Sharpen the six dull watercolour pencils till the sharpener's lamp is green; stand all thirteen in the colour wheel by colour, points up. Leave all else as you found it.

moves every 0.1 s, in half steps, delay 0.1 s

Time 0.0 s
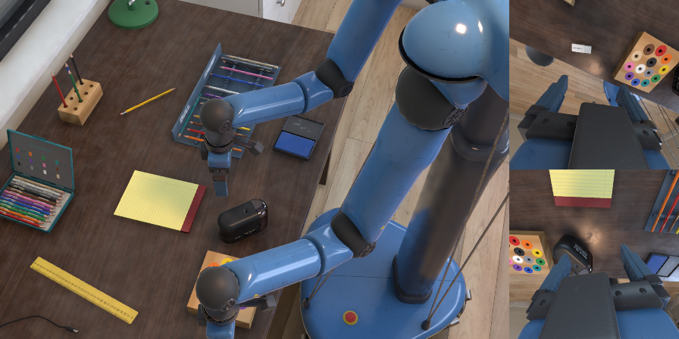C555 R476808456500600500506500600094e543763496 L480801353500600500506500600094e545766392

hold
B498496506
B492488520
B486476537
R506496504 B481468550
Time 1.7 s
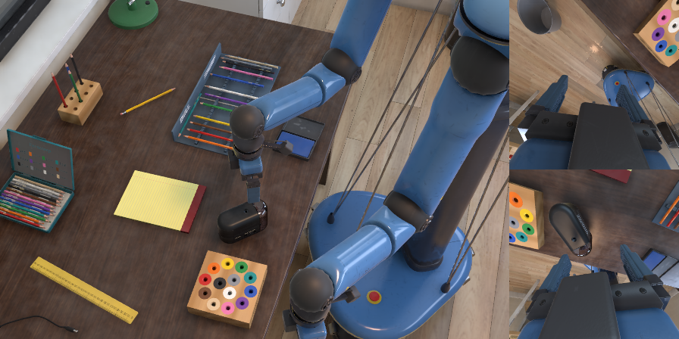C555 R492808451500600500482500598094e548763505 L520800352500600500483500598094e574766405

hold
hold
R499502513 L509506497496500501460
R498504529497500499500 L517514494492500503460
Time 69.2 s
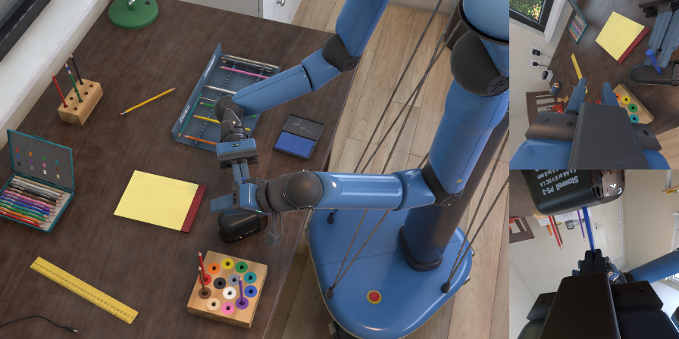C555 R489800438518517403598500518006e550767521 L475785420424561521565573522032e595770424

hold
hold
hold
hold
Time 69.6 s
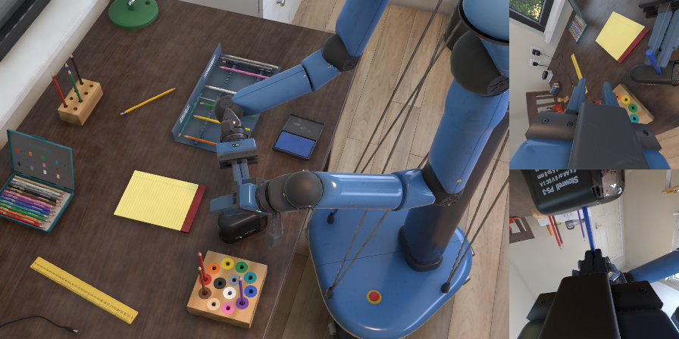C555 R489800438518517403598500518006e550767521 L475785420424561521565573522032e595770424

hold
hold
hold
hold
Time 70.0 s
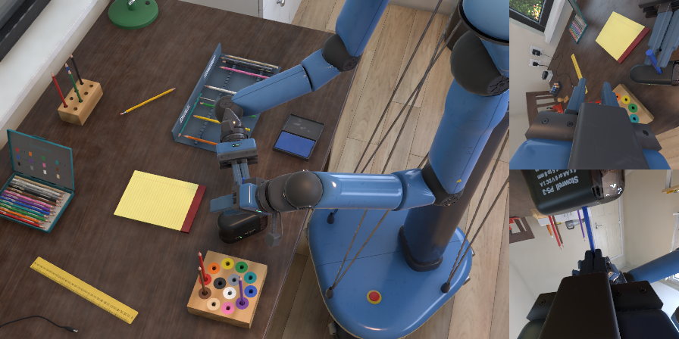C555 R489800438518517403598500518006e550767521 L475785420424561521565573522032e595770424

hold
hold
hold
R500492500 L497502503504500499500
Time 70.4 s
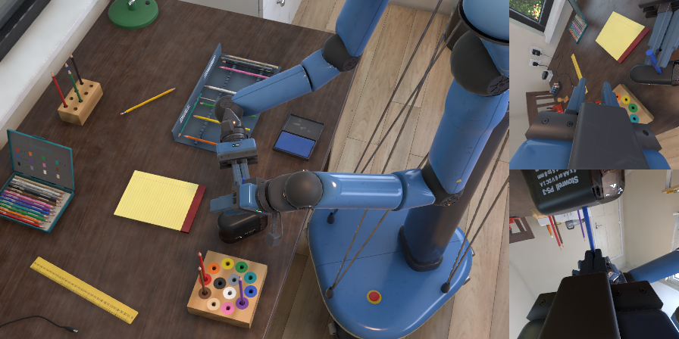C555 R489800438518517403598500518006e550767521 L475785420424561521565573522032e595770424

R501476502 L494504507507498495500
R501454502 L492508512511496490500
R503440501499500503500 L489512517517494483500
R504438505501496515500 L485512523523492476500
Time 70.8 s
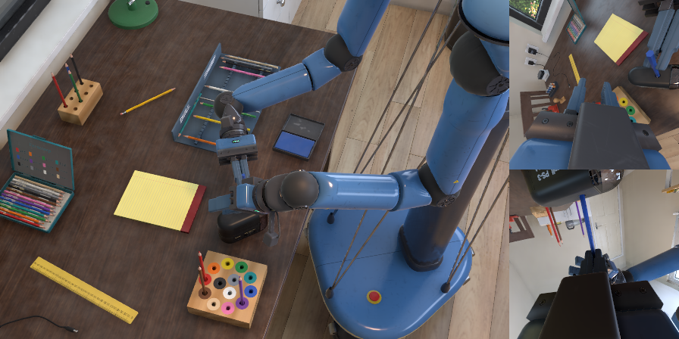C555 R489793438517518403598500518006e553768522 L474787422427564524568567529032e591770423

R503442508500490530500 L481514530528490473500
R500460511500484545500 L479516531531488467500
R499480513498480558500 L481518530532486465500
R498494518498478563500 L481514530532484465500
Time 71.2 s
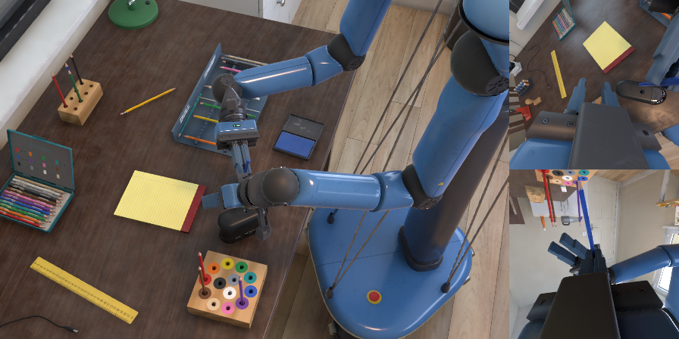C555 R490783440520524405593527526006e553767523 L470790428440573533577543547032e579769421

R498504522500476564500 L483510530530484466500
R495512527500476564500 L483508530527484464500
R492520531500478564500 L486506531527482462500
R489528534502478563500 L486504531527482462500
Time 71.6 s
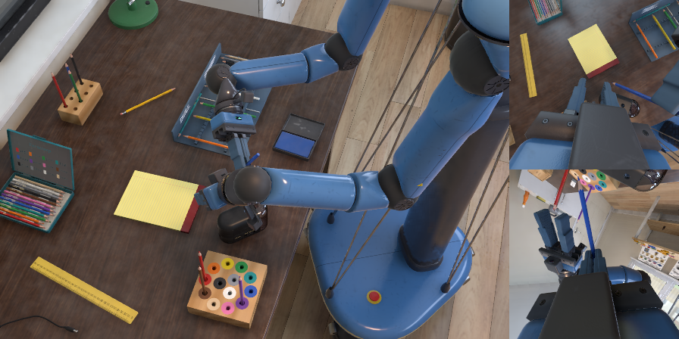C555 R489784445522534409563566540006e552767523 L466793435456579543577509563032e567766420

R489534538502478563500 L487504528527482462500
R486538542502476563500 L489502528526482461500
R486540543503476561500 L491498527524482461500
R484538544505476560500 L493496526522482460500
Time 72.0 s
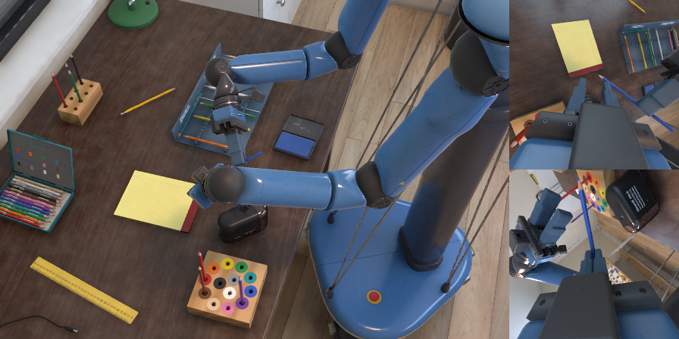C555 R486792454519545413518586548006e552767525 L463793441473580554564474572032e555762419

R484538542506476562500 L494496525522482460500
R482534543506474562500 L494494525522482460500
R481532541508472561500 L494492524519482459500
R478528540510472560500 L496492523518482457500
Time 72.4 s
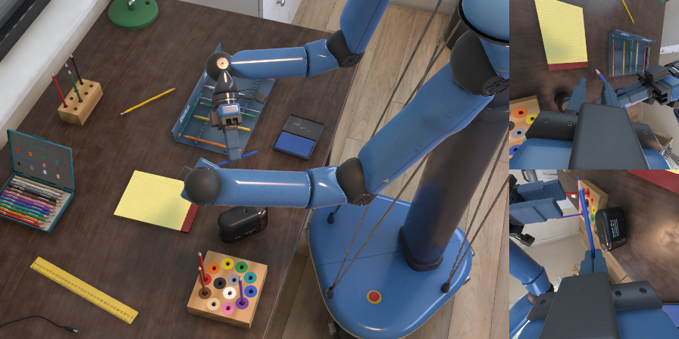C555 R482800464511556418468580550006e554768526 L462792447489576564541445573032e545757418

R478522538511472558500 L498492522518482457500
R479514535510474552500 L499492522516482458500
R483508528510476545500 L500494523514484458500
R487504517507482531500 L504498528513486461500
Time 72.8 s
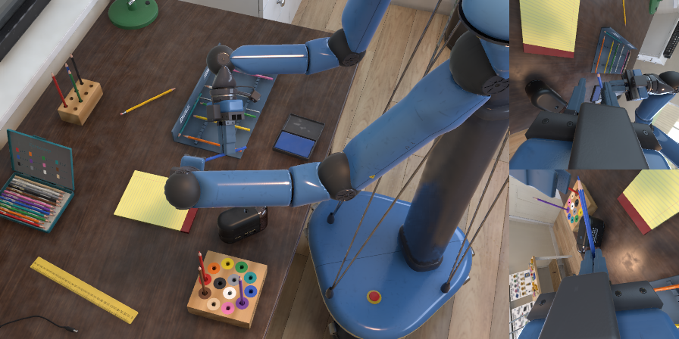C555 R477805472502565424429555545006e555768527 L461791452504568573510427568032e537751418

R492500512504490518500 L503504531510490469500
R496498506503496508500 L504514533506494481500
L506518534
L506518528
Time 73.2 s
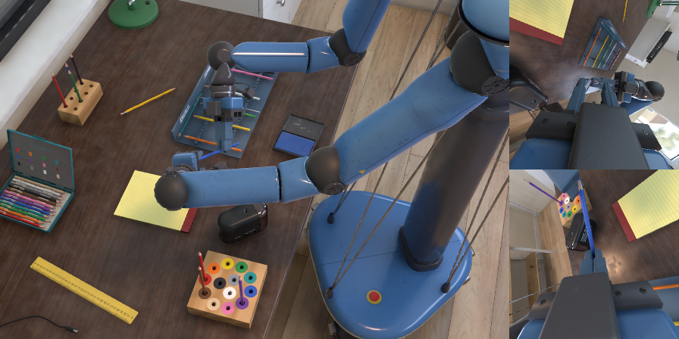C555 R475805474500568426420544541006e555768527 L462793459512562578490423563032e534749420

L502512516
hold
L501502502
hold
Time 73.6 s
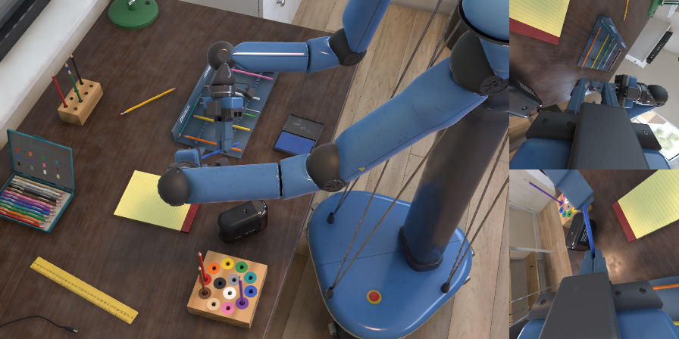C555 R476805474500568426420544541006e555768527 L462795462512562577490423563032e534749421

hold
L500498500
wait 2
L500498500500500500468
hold
L500500500
hold
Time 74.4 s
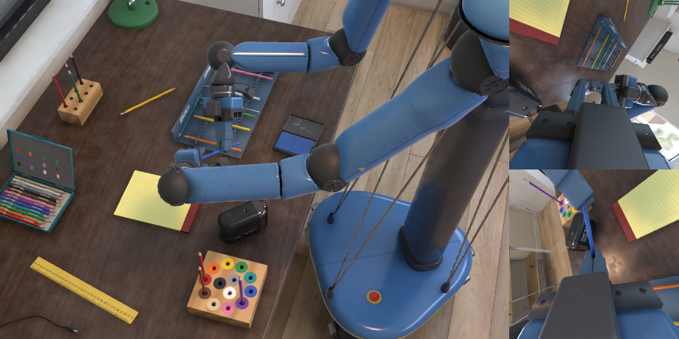C555 R476805474500568426420544541006e555768527 L462795462512562577490423563025e534749421

hold
hold
R500500500500500500514
R500500500500500500511
hold
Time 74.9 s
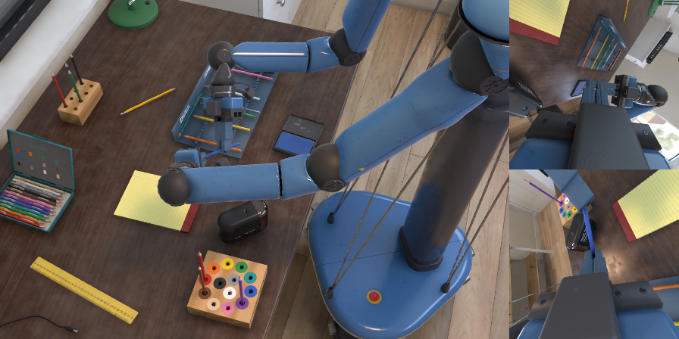C555 R475805474499568426420544541006e555768527 L462795462512562577490423563006e534749421

hold
hold
hold
R501498502 L499498498
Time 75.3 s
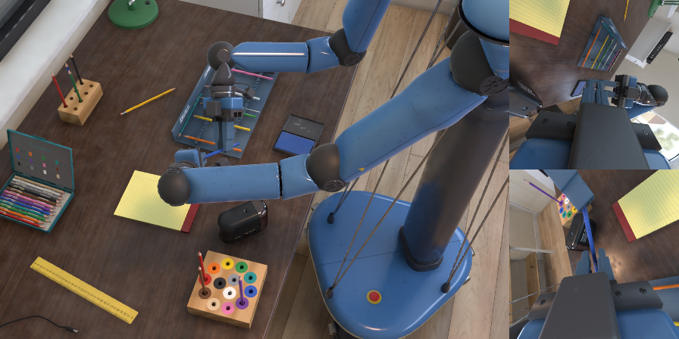C555 R475805474499568426421544541017e555768527 L462795462512562577490423563006e534749421

R501492508 L495496491498498501500
R501488519500502500500 L491494480494498500500
R501494538508512497500 L491494465482494504500
R501504555517522494500 L494494449469488509500
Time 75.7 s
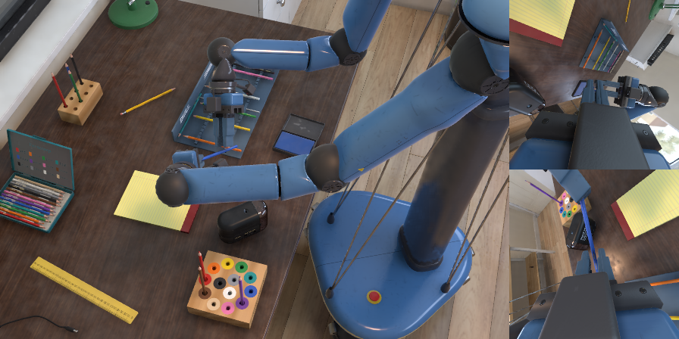C555 R475804479497569428423544545017e556768528 L460794458509567573490427568006e535749420

R502516568522534490500 L500488432460480513500
R502524574526546488500 L504476419455472517500
R508530574529550485500 L513460414456468520500
R514532572528550483500 L522446415460468523500
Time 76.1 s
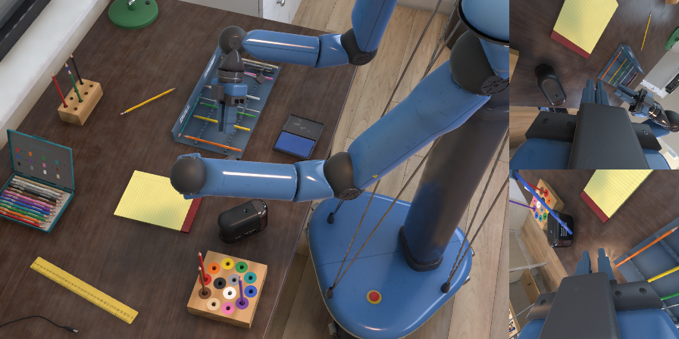C555 R476809494484582445446539574017e564770530 L461789441487587548482450585006e546757419

R517532570528550483500 L535446415462464525500
R522534571527552481500 L549456414465462521500
R524536572527552481500 L564474414466458519500
R524538572526552484500 L576494417465456515500
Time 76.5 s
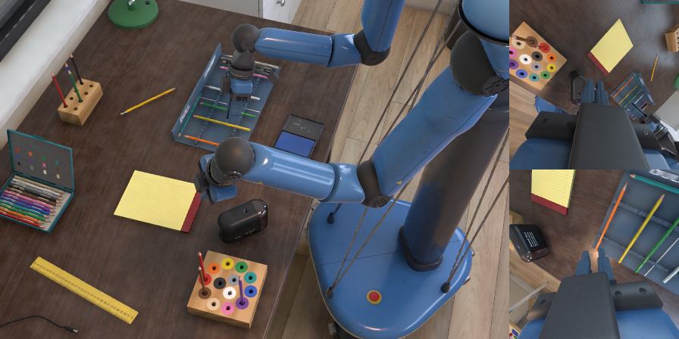C555 R481816510480593470484527595017e572770530 L471780422462591516464469588006e563765420

R526542571527550488500 L585516418463458509500
R526542571528548490500 L587532423463462503500
R526538565524542491500 L578540435466470500500
R525530557519534495500 L564540449469478497500
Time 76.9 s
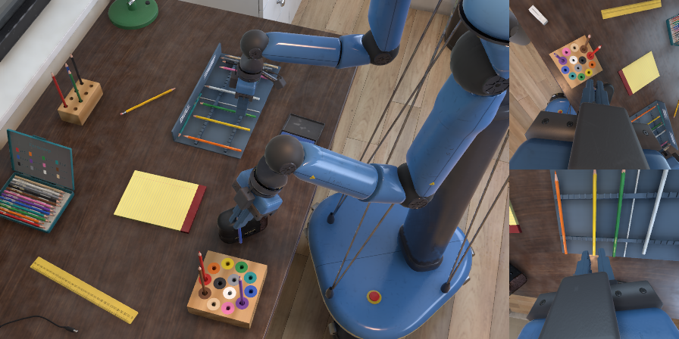C555 R487826527482598498524506597017e577770530 L491786404459588478439492579006e584770423

R517520541515522499500 L544530464477486496500
R509512524510514498500 L527520480486494497500
L512510491493498498500
R501502502 L503504497
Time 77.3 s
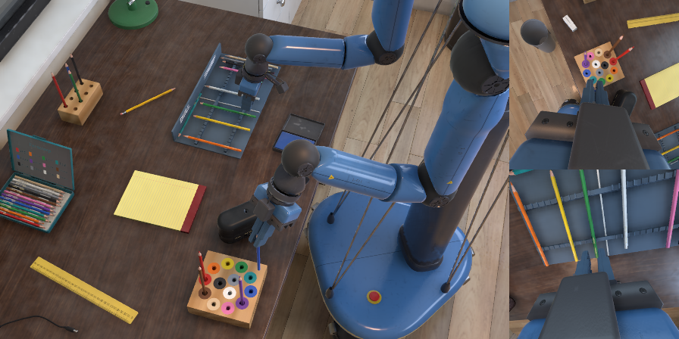C555 R489828532483598505533500594017e579770530 L496789400461586467436500577006e592770424

hold
hold
hold
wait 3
R500512500 L494502489
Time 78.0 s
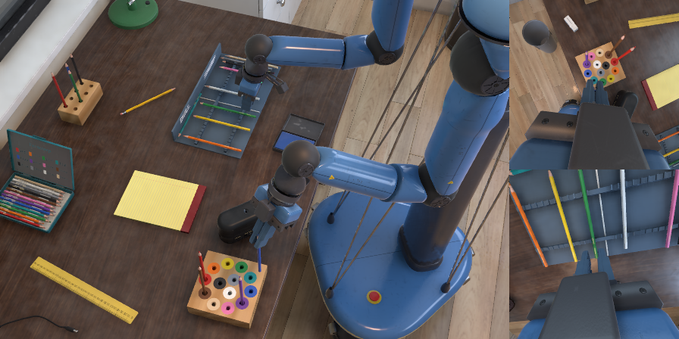C555 R489828532483598505533500594017e579770530 L496790399461586467436500577006e592770424

R500526500 L487504477
R500536500 L480506463
R502542499 L474508454
R502536499 L481512466
